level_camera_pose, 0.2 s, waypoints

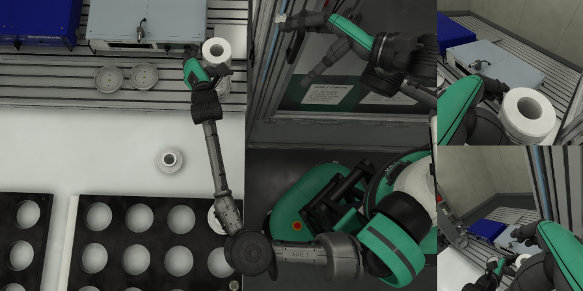R 143 608 336, -81 55 -20, -31 -11 94, 96, tips 15 -12 123, 21 106 124, 4 106 125, -13 107 122, -28 104 102. L -20 901 476, 45 64 62, 80 2 -60, 96, tips 15 13 123, 21 -106 124, 4 -107 126, -13 -107 122, -28 -105 102. Camera 2061, 0 97 25, 100 0 0
R536652334419555480469489594096t500500500i500500500m500500500r500500500l500500500 L495725369545564562580502440096t500500500i500500500m500500500r500500500l500500500

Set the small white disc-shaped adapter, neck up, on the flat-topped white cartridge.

L488722359547562563580501440096t500501500r500499499
